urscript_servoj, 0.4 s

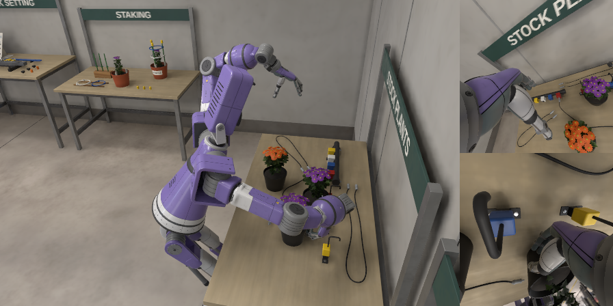R joints 99 37 -91 69 -73 98 -88, 449 -158 55, -65 63 -42, -3 -57 -82, 26, tips 15 26 124, 23 68 125, 7 67 125, -10 40 66. L joints 21 137 41 100 123 -76 37, 431 222 526, 0 0 -100, -100 0 0, 96, tips 15 12 123, 21 -106 124, 4 -106 125, -13 -107 122. Torso joints 437. Base. Camera 41 -1309 1231, 6 84 -54, 99 -10 -5
servoj([1.7271, 0.6437, -1.5884, 1.2034, -1.2734, 1.7096, -1.5290]) # right
rq_move(185) # right
set_thumb([0.015, 0.026, 0.124]) # right
set_index([0.023, 0.068, 0.125]) # right
set_middle([0.007, 0.067, 0.125]) # right
set_ring([-0.010, 0.040, 0.066]) # right
servoj([0.3730, 2.3963, 0.7172, 1.7381, 2.1396, -1.3216, 0.6539]) # left
rq_move(0) # left
set_thumb([0.015, 0.012, 0.123]) # left
set_index([0.021, -0.106, 0.124]) # left
set_middle([0.004, -0.106, 0.125]) # left
set_ring([-0.013, -0.107, 0.122]) # left
set_torso([0.437])
set_base([0.000, 0.000, 0.0000])

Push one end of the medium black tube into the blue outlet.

servoj([1.7167, 0.7057, -1.5845, 1.3268, -1.2722, 1.6872, -1.4714]) # right
rq_move(184) # right
set_index([0.023, 0.067, 0.126]) # right
set_middle([0.007, 0.068, 0.125]) # right
servoj([0.3738, 2.3964, 0.7173, 1.7390, 2.1395, -1.3219, 0.6544]) # left
